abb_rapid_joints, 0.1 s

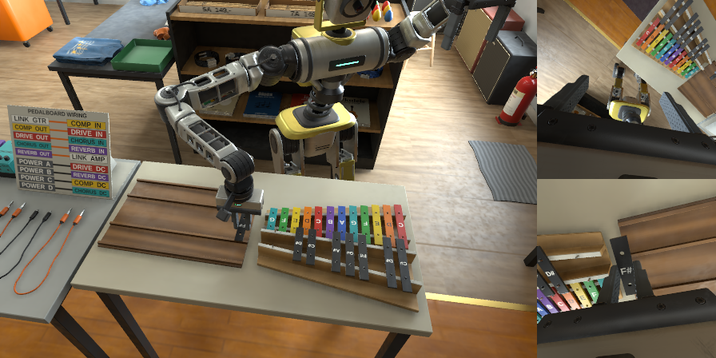R joints 51 80 -57 106 -97 87 52, 380 -417 116, 0 0 -100, -47 -88 0, 21. L joints 147 21 -106 68 -42 115 -129, 384 121 537, 0 0 -100, 0 -100 0, 110. Torso joints 443. Base. Camera 944 -542 852, -67 24 -70, 34 94 0
T_ROB_R: MoveAbsJ [51.2,80.4,-56.6,105.7,-97.5,86.8,51.7], vmax, fine, tool0;
T_ROB_R: g_MoveTo 21.3;
T_ROB_L: MoveAbsJ [146.5,20.8,-105.6,67.8,-42.4,114.9,-129.4], vmax, fine, tool0;
T_ROB_L: g_MoveTo 110.0;
Set_torso [442.6];
Set_base [0.0,0.0,0.0];

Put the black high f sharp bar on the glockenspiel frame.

T_ROB_R: MoveAbsJ [55.1,72.0,-59.0,105.3,-100.5,89.8,57.9], vmax, fine, tool0;
T_ROB_R: g_MoveTo 0.3;
T_ROB_L: MoveAbsJ [146.5,20.9,-105.6,68.0,-42.4,114.8,-129.3], vmax, fine, tool0;
Set_torso [443.4];
Set_base [0.1,0.1,0.0];
